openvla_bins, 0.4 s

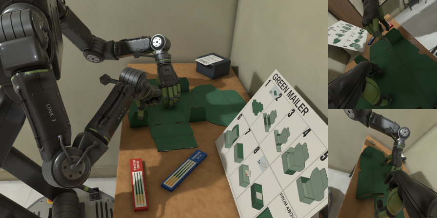R -62 9 1048, 2 78 62, 31 -60 74, 30, tips 16 16 107, 16 78 108, 6 43 74, -10 40 66, -22 39 60. L 2 -36 1212, 0 85 52, -28 -50 82, 62, tips 15 -8 124, 21 -84 125, 4 -85 125, -12 -85 122, -28 -87 109. Base. Camera 1422, 2 -85 -52

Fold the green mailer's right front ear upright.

128 128 127 128 128 128 80 128 128 128 128 128 128 128 128 128 128 128 128 128 128 128 128 128 128 128 128 128 123 128 127 128 128 128 128 128 129 128 128 128 128 128 128 128 128 128 128
